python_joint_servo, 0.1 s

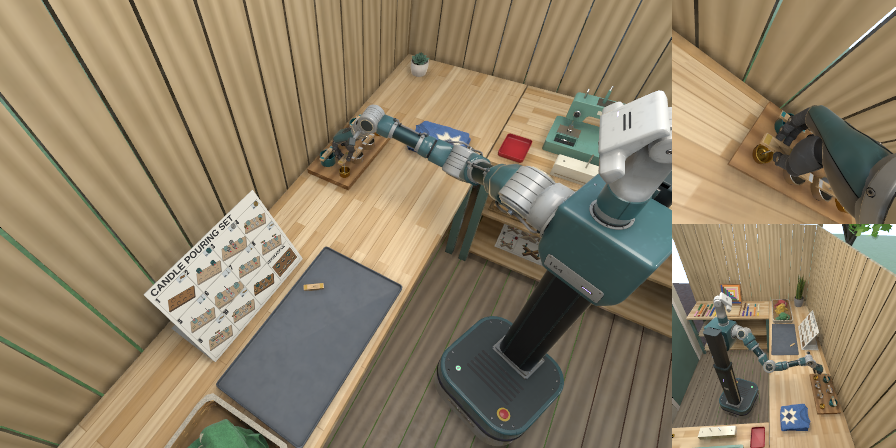R joints -35 48 78 67 44 -67 3, 107 -818 118, 1 2 -100, 36 -93 -1, 15, tips 15 32 124, 23 62 125, 6 62 125, -10 41 61, -21 40 55. Torso joints 697. Base. Camera 767 98 1187, -33 -51 -79, -79 61 -6
arm.servo_j([-0.606, 0.834, 1.362, 1.173, 0.762, -1.161, 0.045])
arm.gripper.move(0.015)
arm.move_thumb(0.015, 0.032, 0.124)
arm.move_index(0.023, 0.062, 0.125)
arm.move_middle(0.006, 0.062, 0.125)
arm.move_ring(-0.010, 0.041, 0.061)
arm.move_little(-0.021, 0.040, 0.055)
torso.move(0.697)
base.move(0.000, 0.000, 0.000)

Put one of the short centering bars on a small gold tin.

arm.servo_j([-0.604, 0.838, 1.363, 1.148, 0.762, -1.142, 0.029])
arm.gripper.move(0.000)
arm.move_thumb(0.015, 0.036, 0.124)
arm.move_index(0.023, 0.060, 0.125)
arm.move_middle(0.006, 0.061, 0.124)
